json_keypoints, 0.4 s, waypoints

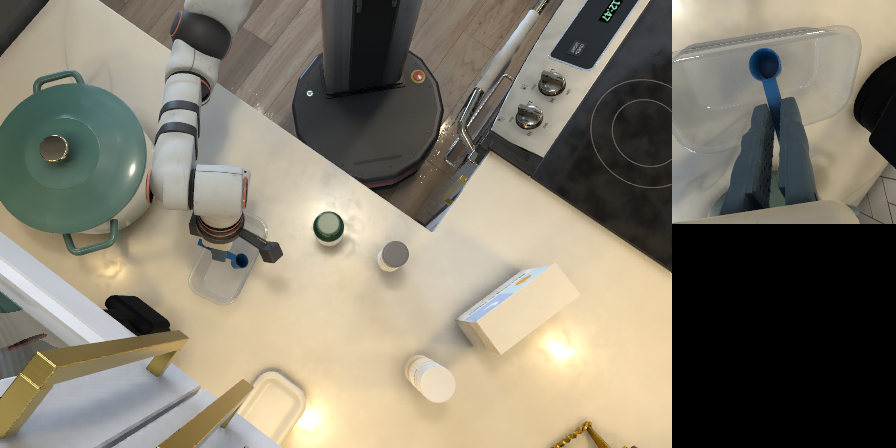R 499 -384 78, 25 -24 -94, 89 -32 32, 11. Camera 617 -210 936, -15 3 -99, 16 99 0
{"arm": {"points": [468.7, -355.3, 190.4, 485.6, -379.4, 73.1, 512.8, -389.2, 83.0]}}

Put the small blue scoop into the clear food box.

{"arm": {"points": [467.0, -354.8, 167.8, 476.9, -375.8, 47.7, 519.2, -391.5, 63.4]}}
